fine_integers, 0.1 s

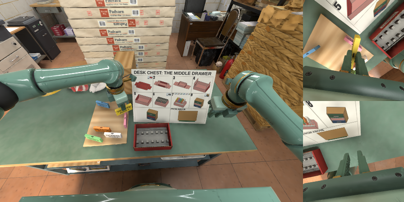R 394 -290 165, 17 1 -98, -2 -100 -1, 20. L 463 129 150, 1 0 -100, -88 -47 -1, 11. Base. Head -2 50. Camera 129 -2 589, 64 -2 -77, -3 -100 0
39395,-29010,16533,-31172,339,-2712,2044,46306,12863,14966,-26936,16116,-118,1073,0,0,0,-315,8749

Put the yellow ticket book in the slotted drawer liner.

39412,-29034,16528,-31174,337,-2718,2044,43354,7915,14574,-28966,12378,-39,0,2,8,0,-312,8746
